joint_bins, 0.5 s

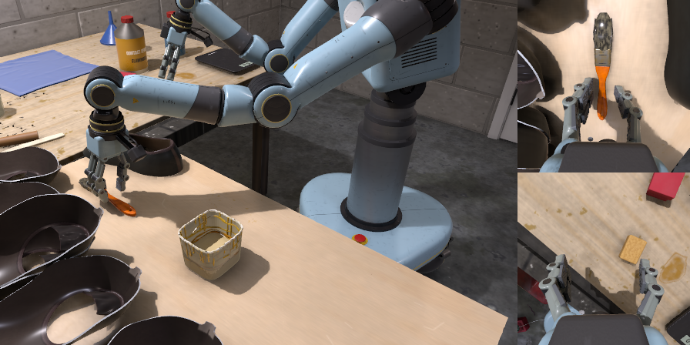R joints 47 0 98 1 -110 0, 634 -242 77, 34 0 -94, 0 -100 0, 104. L joints 68 6 50 3 -96 -51, 718 304 25, 12 1 -99, -72 -68 -10, 37. Torso joints 170. Camera 490 1099 583, -9 -83 -55, -100 10 2

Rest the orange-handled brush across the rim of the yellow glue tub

128 128 128 128 128 128 255 129 128 118 128 136 128 19 128
